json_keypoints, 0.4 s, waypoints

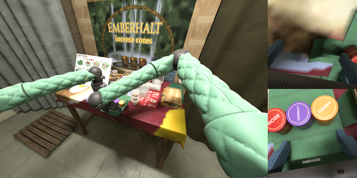R 645 6 17, 46 -35 -81, -60 -80 0, 90. L 772 89 28, -3 -5 -100, -60 -80 6, 110. Camera 147 -19 511, 80 -19 -57, -23 -97 0
{"right": {"points": [589.2, 48.3, 114.5, 678.1, 49.8, 17.0, 611.8, -37.8, 17.0]}, "left": {"points": [776.3, 95.3, 148.1, 733.3, 37.5, 32.3, 811.1, 141.0, 24.4]}}

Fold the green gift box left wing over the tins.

{"right": {"points": [590.2, 47.0, 108.2, 678.5, 49.1, 10.0, 612.0, -39.1, 10.4]}, "left": {"points": [792.6, 100.0, 159.1, 731.7, 29.8, 59.3, 807.3, 130.1, 26.8]}}
